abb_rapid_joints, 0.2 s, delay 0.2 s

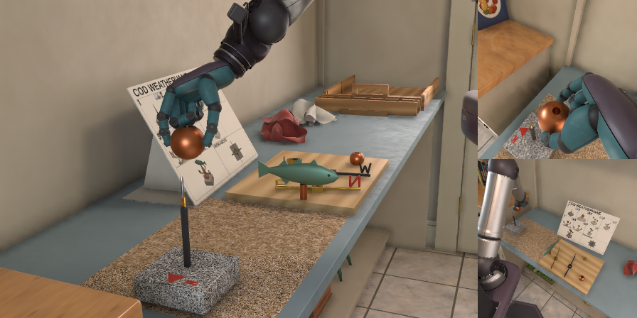R joints 13 37 21 98 60 6 -38, 649 119 1041, 9 50 -86, 98 -17 0, 31, tips 16 14 124, 15 76 125, 6 45 63, -10 42 56, -22 41 51. Torso joints 754. Base. Camera 557 988 1257, 1 -96 -28, -100 0 -3
MoveAbsJ [12.8,37.1,20.9,98.4,60.1,6.1,-38.4], vmax, fine, tool0;
g_MoveTo 31.4;
Set_thumb [15.5,14.1,124.5];
Set_index [14.7,76.3,125.2];
Set_middle [6.0,44.7,62.9];
Set_ring [-9.9,42.4,56.1];
Set_little [-21.6,41.3,51.2];
Set_torso [754.4];
Set_base [0.0,0.0,0.0];

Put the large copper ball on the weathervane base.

MoveAbsJ [7.4,38.4,18.9,96.9,60.2,4.0,-35.6], vmax, fine, tool0;
g_MoveTo 16.2;
Set_thumb [16.7,35.2,121.2];
Set_index [17.1,55.1,121.1];
Set_middle [6.0,44.7,62.8];
Set_ring [-10.0,42.6,55.7];
Set_little [-21.7,40.4,51.3];
Set_base [-0.1,-0.1,0.0];
